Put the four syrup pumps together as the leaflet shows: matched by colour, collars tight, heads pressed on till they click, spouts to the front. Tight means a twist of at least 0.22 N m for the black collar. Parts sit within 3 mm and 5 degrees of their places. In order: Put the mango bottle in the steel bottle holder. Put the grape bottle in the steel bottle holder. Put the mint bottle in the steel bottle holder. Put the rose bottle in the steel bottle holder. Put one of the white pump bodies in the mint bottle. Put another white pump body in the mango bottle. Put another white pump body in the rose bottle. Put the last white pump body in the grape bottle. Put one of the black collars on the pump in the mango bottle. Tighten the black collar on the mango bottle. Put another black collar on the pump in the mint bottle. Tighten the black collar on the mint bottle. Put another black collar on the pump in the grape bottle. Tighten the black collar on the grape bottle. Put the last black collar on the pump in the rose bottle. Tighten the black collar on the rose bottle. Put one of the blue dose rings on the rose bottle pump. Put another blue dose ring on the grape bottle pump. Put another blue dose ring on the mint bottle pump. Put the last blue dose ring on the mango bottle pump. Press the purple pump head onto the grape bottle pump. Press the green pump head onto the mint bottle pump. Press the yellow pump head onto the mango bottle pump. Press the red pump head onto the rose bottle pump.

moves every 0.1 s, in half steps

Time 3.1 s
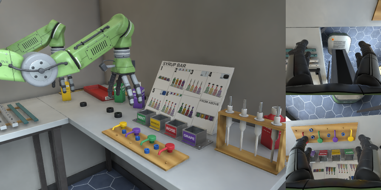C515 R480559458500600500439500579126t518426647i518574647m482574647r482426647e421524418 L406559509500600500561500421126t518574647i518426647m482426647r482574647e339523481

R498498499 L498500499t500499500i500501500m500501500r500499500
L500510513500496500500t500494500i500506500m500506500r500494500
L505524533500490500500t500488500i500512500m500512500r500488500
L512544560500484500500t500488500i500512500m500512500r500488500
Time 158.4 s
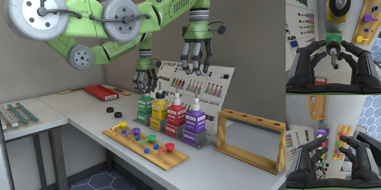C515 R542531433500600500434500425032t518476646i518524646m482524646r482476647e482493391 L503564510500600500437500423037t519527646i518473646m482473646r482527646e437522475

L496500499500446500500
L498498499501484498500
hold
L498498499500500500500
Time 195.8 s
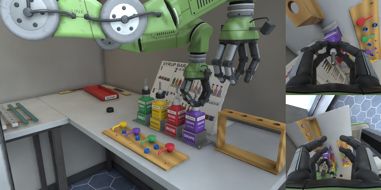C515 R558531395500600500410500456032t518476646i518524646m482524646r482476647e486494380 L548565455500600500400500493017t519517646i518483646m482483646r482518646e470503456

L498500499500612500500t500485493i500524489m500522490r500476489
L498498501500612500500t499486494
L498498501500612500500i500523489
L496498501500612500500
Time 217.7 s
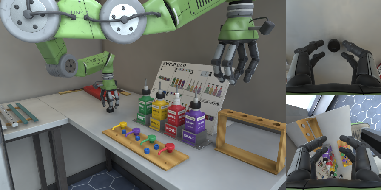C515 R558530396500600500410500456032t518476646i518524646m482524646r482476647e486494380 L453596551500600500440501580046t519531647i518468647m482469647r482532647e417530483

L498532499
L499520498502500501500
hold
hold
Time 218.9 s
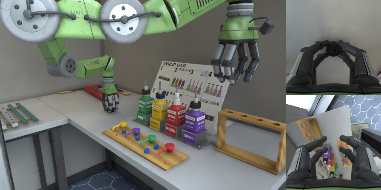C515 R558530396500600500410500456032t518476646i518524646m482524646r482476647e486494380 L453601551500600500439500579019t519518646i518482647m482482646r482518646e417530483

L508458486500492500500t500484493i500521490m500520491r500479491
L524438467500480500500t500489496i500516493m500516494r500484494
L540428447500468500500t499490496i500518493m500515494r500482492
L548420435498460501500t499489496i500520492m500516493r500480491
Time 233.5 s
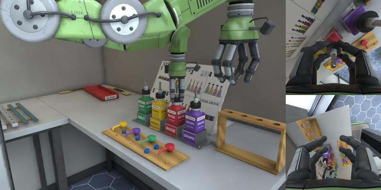C515 R558531395500600500410500456032t518476646i518524646m482524646r482476647e486494380 L533566473500600500480500402015t519516645i518484645m482485645r482516645e456500464

L498500499498566499500t498484493i501527487m501525488r501473487
L498500499500524500500i501526487m501524488r501473487
Li501526487m501524488r501474487
Li501526486m501524488r501474487
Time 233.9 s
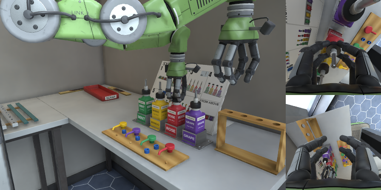C515 R558530395500600500410500456032t518476646i518524646m482524646r482476647e486494380 L533566473500600500452500412015t519516645i518484645m482485645r482516645e456499464

Lt499487495i501520491m501519492r501480491
L496500501500496500500t500496499i500507498m500507498r500493498
L496500501500494500500t500501500i500499500m500499500r500501500
L498500501500492500500i500499500m500499500r500501500
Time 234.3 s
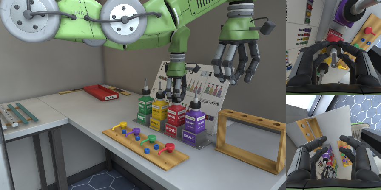C515 R558530395500600500410500456032t518476646i518524646m482524646r482476647e486494380 L533565473500600500454500411019t519518645i518483645m482483645r482517646e456499464

L498502499500488500500t500501500i500499500m500499500r500501500
L498500499500478500500t500502500i500498500m500498500r500502500
L498500501500464500500t500506500i500494500m500494500r500506500
L498500501501430498500t499508501i500492501m500492501r500508501
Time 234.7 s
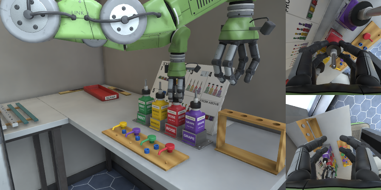C515 R558531395500600500410500456032t518476646i518524646m482524646r482476647e486494380 L533566473500600500476500403026t519522646i518479645m482480645r482521646e456500464

L498498501501398498500t499507501i500491501m500492501r500509501
L496498499500386500500t499503501i500495501m500495501r500505501
L498496499500382500500i500499500r500502500
L498498501500382500500
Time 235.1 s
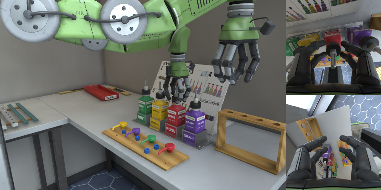C515 R558530395500600500410500456032t518476646i518524646m482524646r482476647e486494380 L533566473500600500558500419037t518526647i518473646m482474646r482527646e456503464

L498498501501382498500r500499500
L496498501500382500500
L496498499500384500500
L498498499500384500500
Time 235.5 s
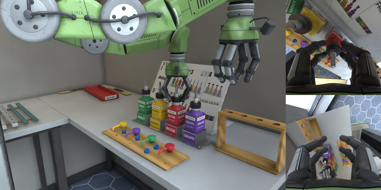C515 R558531395500600500410500456032t518476646i518524646m482524646r482476647e486494380 L533565473500600500600500493036t518526647i518474646m482474646r482526646e456506464

L498498499500382500500
L498498501500382500500
L498498501502382501500
L496498501500382500500
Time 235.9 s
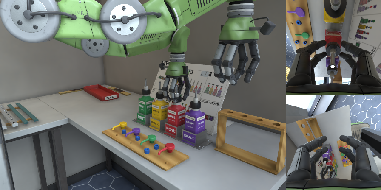C515 R558531395500600500410500456032t518476646i518524646m482524646r482476647e486494380 L533565473500600500568500573036t518526647i518474646m482474646r482526646e456509464

L496498499500384500500
L498498501500384500500
L498498501500382500500
L496500501500382500500
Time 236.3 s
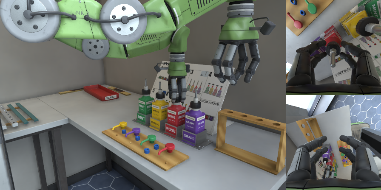C515 R558531395500600500410500456032t518476646i518524646m482524646r482476647e486494380 L533565473500600500486500599036t518526647i518474646m482474646r482526646e456511464

L498498499500382500500
L498498499500384500500
L498498501500384500500
L498498501500382500500
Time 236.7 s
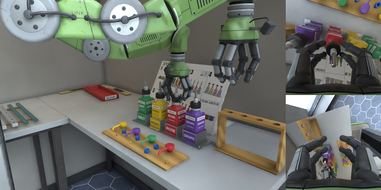C515 R558531395500600500410500456032t518476646i518524646m482524646r482476647e486494380 L533565473500600500415500552036t518526647i518474646m482474646r482526646e457512464

L496498501500382500500
L496498501501382498500
L498496501501382498500
L498498501500382500500
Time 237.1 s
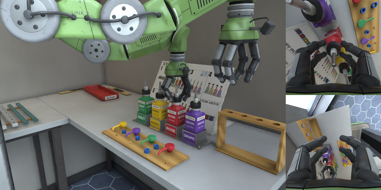C515 R558531395500600500410500456032t518476646i518524646m482524646r482476647e486494380 L533565473500600500406500466036t518526647i518474646m482474646r482526646e457514464

L496498501500390500500
L496498499500432500500
hold
hold
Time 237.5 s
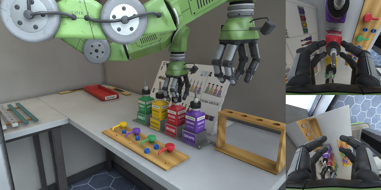C515 R558531395500600500410500456032t518476646i518524646m482524646r482476647e486494380 L533565473500600500428500431036t518526647i518474646m482474646r482526646e457514464

L498498501
Lt500497500i500502500m500502500r500498500
L498498501500502500500t500495500i500507500m500508500r500492500
L496500501500506500500t500495500i500510500m500510500r500495500
L496500501500508500500t500495500i500504500m500505500r500495500
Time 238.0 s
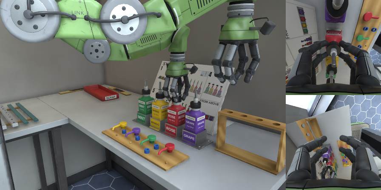C515 R558531395500600500410500456032t518476646i518524646m482524646r482476647e486494380 L533565473499600500425500433025t518521647i518480646m482481647r482521646e457514464

L498500499501516498500t500495500i500504500m500504500r500495500
L498502499501552498500t500496498i500506498m500506498r500493498
L496502501500590500500t500489495i500518493m500518493r500483493
L496502501499608502500t500484492i500527487m500527487r500475488
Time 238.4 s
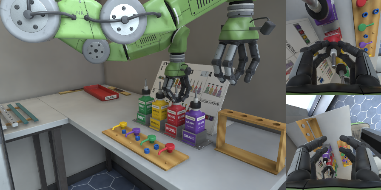C515 R558531395500600500410500456032t518476646i518524646m482524646r482476647e486494380 L533566473500600500403500475018t518518645i518483645m482484646r482517646e456514464

L498500501500612500500t500482492i500528486m500528486r500473486
L498500501500612500500t500480491i500530485m500530484r500470485
L498500501500612500500t500478490i500531484m500531483r500468483
L496500499500612500500t499479490
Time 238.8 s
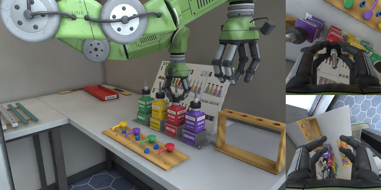C515 R558531395500600500410500456032t518476646i518524646m482524646r482476647e486494380 L533566473500600500417500556015t519516645i518485645m482486645r482516645e456513464

L496500501500612500500i500530484m500529484r500469484
L498500501500612500500t499481491i500529485m500528485r500470485
L498500501500612500500i500528486r500471486
L498498501500612500500t499482492i500527486m500527486r500472486
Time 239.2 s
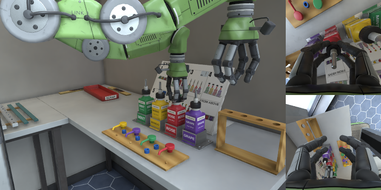C515 R558531395500600500410500456032t518476646i518524646m482524646r482476647e486494380 L533566473500600500487500599015t519516645i518485645m482486645r482516645e456512464

L496498501500612500500
L496500501500612500500
L498500499500612500500t499483492r500473486
L498500501500612500500
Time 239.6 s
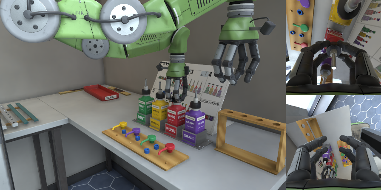C515 R558531395500600500410500456032t518476646i518524646m482524646r482476647e486494380 L533566473500600500557500582015t519516645i518485645m482486645r482516645e456510464

L498500501500612500500i501526487m501526487r501473487
L498500501500612500500
L498500501500612500500
L498500501500612500500
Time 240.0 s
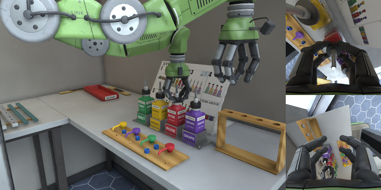C515 R558531395500600500410500456032t518476646i518524646m482524646r482476647e486494380 L533566473500600500600500502015t519516645i518485645m482486645r482516645e456508464

L498500501500612500500
L496500499498612499500
L496500499498612499500
L498500501500612500500i501527486m501526486r501473486
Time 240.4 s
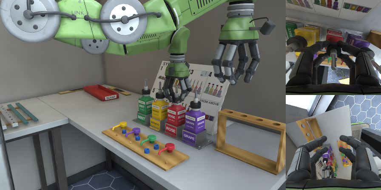C515 R558531395500600500410500456032t518476646i518524646m482524646r482476647e486494380 L533566473500600500568500427015t519516645i518485645m482486645r482516645e456506464

L498500501500612500500
L498500499500612500500
L498500499500612500500i501527486m501527486r501472486
L496500499498612499500
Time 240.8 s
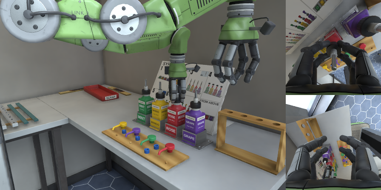C515 R558531395500600500410500456032t518476646i518524646m482524646r482476647e486494380 L533566473500600500490500401015t519516645i518485645m482486645r482516645e456504464

L496500501498606499500i501527486m501527486r501472486
L498500501500566500500i501527486m501527486r501472486
Li501527486m501527486r501472486
Li501527486m501526486r501472486
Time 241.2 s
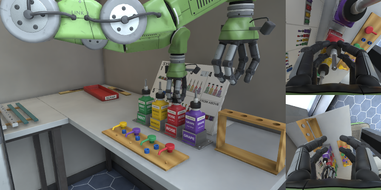C515 R558531395500600500410500456032t518476646i518524646m482524646r482476647e486494380 L533567473500600500452500412015t519516645i518485645m482486645r482516645e456502464

Li501527486m501526486r501472486
Lt499487495i501521491m501521491r501479491
L496498501500498500500t500495499i500507498m500507498r500492498
L496498501500494500500t500501500i500499500m500499500r500501500
L498498499500492500500t500501500i500499500
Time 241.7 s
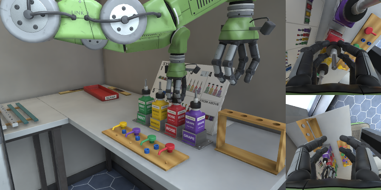C515 R558531395500600500410500456032t518476646i518524646m482524646r482476647e486494380 L533566473500600500454500411018t519517646i518483646m482484646r482517646e456502464

L498500499500490500500t500502499i500499499m500499499r500501499
L498498501500480500500t500502500i500499500m500499500r500502500
Re502502501 L498498501500462500500t500506500i500494500m500493500r500506500e502488501
L498498501501430498500t499508501i500491501m500490501r500508501
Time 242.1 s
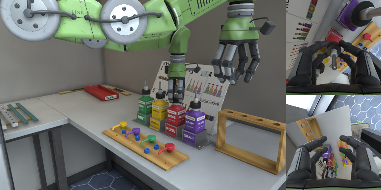C515 R558530395500600500410500456032t518476646i518524646m482524646r482476647e486494380 L533566473499600500476500403026t519522645i518480645m482480646r482522646e456501464

L496498499501402498500t499506501i500490501m500490501r500508501
L496498499500388500500t499502501i500495501m500495501r500504501
L498496501500384500500
L498498501500384500500i500501500
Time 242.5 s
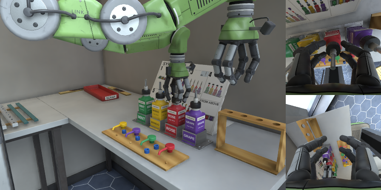C515 R558531395500600500410500456032t518476646i518524646m482524646r482476647e486494380 L533566473500600500556500417037t518526646i518473646m482473647r482527647e456504464

L498498501500384500500i500501500r500499500
L498498499500384500500
L496498499502386501500t500501500
L496496499502384501500
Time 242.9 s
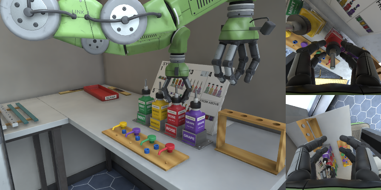C515 R558531395500600500410500456032t518476646i518524646m482524646r482476647e486494380 L533566473499600500599501490036t518526647i518474646m482473647r482526647e456506464

L498496501501384498500
L498498501501384498500
L496500501500386500500
L498498501500386500500
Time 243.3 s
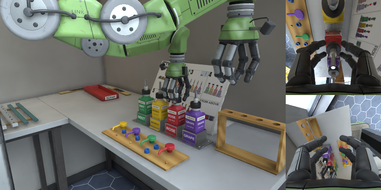C515 R558531395500600500410500456032t518476646i518524646m482524646r482476647e486494380 L533566473500600500572500570037t518527647i518474646m482473647r482526647e456509464

L498498501500392500500
L498498499500432500500
hold
hold
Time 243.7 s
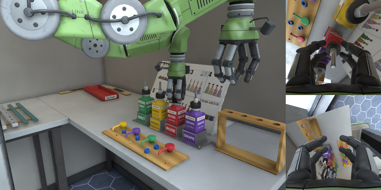C515 R558531395500600500410500456032t518476646i518524646m482524646r482476647e486494380 L533566473500600500538500593037t518527647i518474646m482473647r482526647e456510464

L496498501500500500500
Lt500497500i500502500m500503500r500497500
L498498501500504500500t500492500i500508500m500508500r500492500
L498498501500506500500t500497499i500504499m500504499r500496499
L498500501500508500500t500488496i500518494m500518494r500482494
L496502501500516500500t500497500i500502500m500503500r500497500
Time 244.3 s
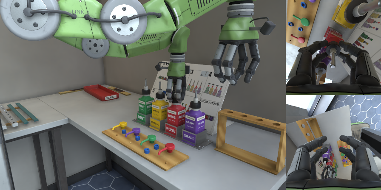C515 R558531395500600500410500456032t518476646i518524646m482524646r482476647e486494380 L533566473500600500541500591023t518520645i518481645m482481645r482519645e456510464

L496502499500546500500i500498501m500502501r500501501
L498502499498578499500t500495498i500510497m500509497r500489497
L498504501498594499500t500484492i500527487m500526488r500473487
L496502501500596500500t500476487i500537479m500536479r500463478
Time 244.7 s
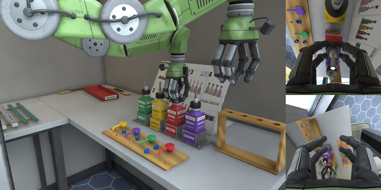C515 R558530395500600500410500456032t518476646i518524646m482524646r482476647e486494380 L533566473500600500574500567019t519518645i518482645m482483645r482517645e456509464

L496500501500596500500i500535481r500465479
L498500501500598500500m500533481
L498500501501598498500i500533482
L498500501501594498500
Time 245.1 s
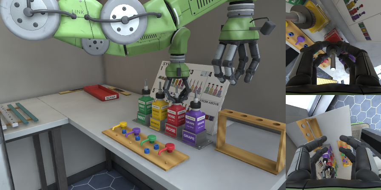C515 R558531395500600500410500456032t518476646i518524646m482524646r482476647e486494380 L533567473500600500600500491015t519515644i518484644m482485644r482516645e456507464

L498500501500574500500
L498498501500556500500
L498498499500548500500
L498498499499546498500
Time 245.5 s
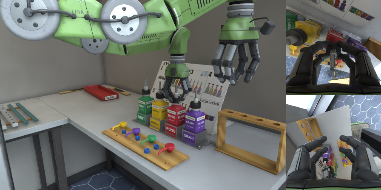C515 R558531395500600500410500456032t518476646i518524646m482524646r482476647e486494380 L533567473499600500586501450015t520515644i518484644m482485644r482516645e456506464

L498498501499546498500
L498498501500544500500
L498498499500534500500
L498498499501522498500
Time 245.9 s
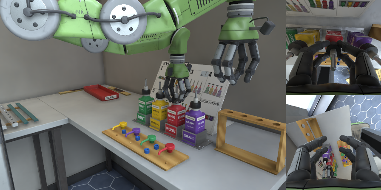C515 R558530395500600500410500456032t518476646i518524646m482524646r482476647e486494380 L533567473499600500564500423015t520515644i518484644m482486644r482516645e456505464

L498498501500500500500
hold
hold
hold
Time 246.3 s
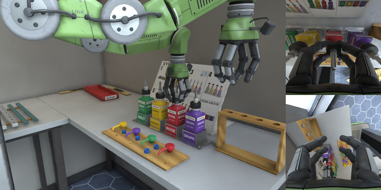C515 R558531395500600500410500456032t518476646i518524646m482524646r482476647e486494380 L533567473499600500564501423015t521515644i518484644m482487644r482516645e456505464

Lt497479490i501534482m501531482r501465480
Lt498481491i501531484m501528484r501468482
L496500499500496500500t499491496i500515494m500514494r500484493
L498500499500492500500t501500500i500501500m500501500r500500501
Lt500501500i500499500m500499500r500501500
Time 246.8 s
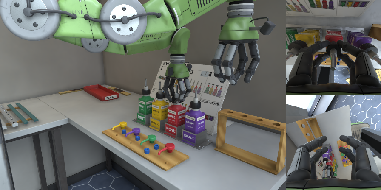C515 R558530395500600500410500456032t518476646i518524646m482524646r482476647e486494380 L533567473499600500566501425017t521516644i518483645m482486645r482516645e456505464

Lt500502500i500499500m500499500r500501500
Lt499502500i500499500m500499500r500501500
Lt499503500i500497500m500497500r500503500
Lt499507502i500494501m500491501r500507501
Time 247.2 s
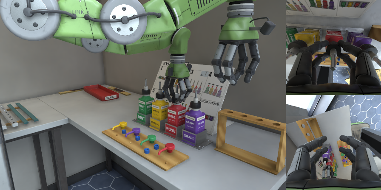C515 R558531395500600500410500456032t518476646i518524646m482524646r482476647e486494380 L533567473499600500567501425022t520519644i518480645m482483645r482519645e456505464

Lt498509502i500492501m500488501r500509501
Li500494501m500490501r500506501
Lt499501501i500499501m500498501r500501501
L496478501i500502500r500498500
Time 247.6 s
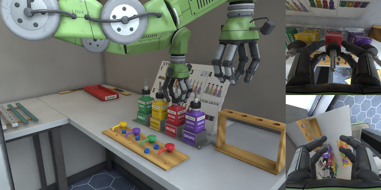C515 R558531395500600500410500456032t518476646i518524646m482524646r482476647e486494380 L533567473499600500567501425037t519527646i518474646m482473646r482526646e456505464

L496450501t500490497i500514496m500515496r500486496
L496424499t500498500i500502500m500502500r500497500
L495404496t500495499i500506499m500506499r500494499
L484420483t500488497i500516495m500516495r500484495
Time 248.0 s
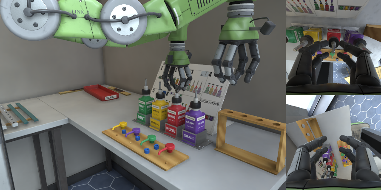C515 R558531395500600500410500456032t518476646i518524646m482524646r482476647e486494380 L532552473500600500567500425025t519522646i518480645m482480645r482519645e456500464

L468458461t500501501i500498501m500498501r500502501
L451502440t500504502r500506502
L439538424500498500500
L431562415
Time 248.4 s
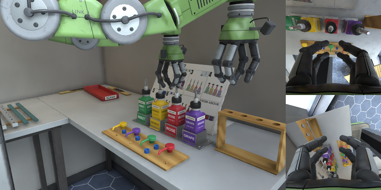C515 R558531395500600500410500456032t518476646i518524646m482524646r482476647e486494380 L523551461500600500567500426025t519521647i518480646m482480646r482520646e447503459

L429572417
L431578421
L433582424
L437584425498500499500
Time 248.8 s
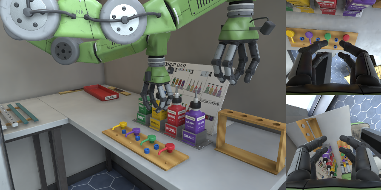C515 R558530395500600500410500456032t518476646i518524646m482524646r482476647e487494380 L510565445500600501567501426027t519522647i518478646m482478646r482522647e433515453

L438584428
L447578439
L461568455
L476550474
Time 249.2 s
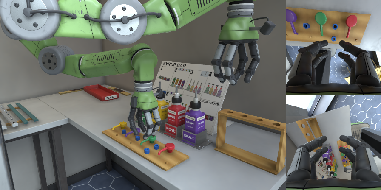C515 R558530395500600500410500456032t518476646i518524646m482524646r482476647e487494380 L498585430500600501567501426028t519522647i518478646m482478646r482522647e424522452

L490532491
L498518499
L498510501
hold
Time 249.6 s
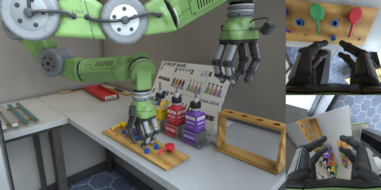C515 R558531395500600500410500456032t518476646i518524646m482524646r482476647e487494380 L497590429500600500567500426028t519522647i518478646m482478646r482522647e423523452

L498500501
hold
hold
L498518501
L498538501
